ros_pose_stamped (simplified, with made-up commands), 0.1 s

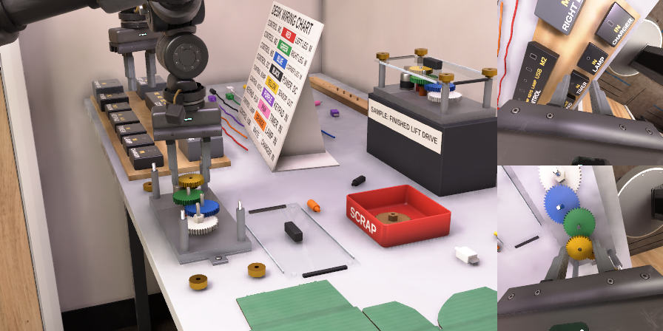R 453 -179 871, 0 0 -100, -99 16 0, 41. L 434 192 954, 0 0 -100, -94 -33 0, 35. Base. Camera 251 -1207 1272, 27 90 -35, 95 -30 -3
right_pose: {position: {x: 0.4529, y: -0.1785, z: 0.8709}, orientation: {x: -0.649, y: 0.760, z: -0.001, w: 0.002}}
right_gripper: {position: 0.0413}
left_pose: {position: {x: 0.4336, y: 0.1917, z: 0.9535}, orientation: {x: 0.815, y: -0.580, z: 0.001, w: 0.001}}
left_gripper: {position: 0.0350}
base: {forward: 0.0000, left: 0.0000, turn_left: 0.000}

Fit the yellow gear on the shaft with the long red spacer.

right_pose: {position: {x: 0.4522, y: -0.1781, z: 0.8678}, orientation: {x: -0.650, y: 0.760, z: -0.002, w: 0.002}}
right_gripper: {position: 0.0359}
base: {forward: 0.0001, left: 0.0000, turn_left: 0.000}
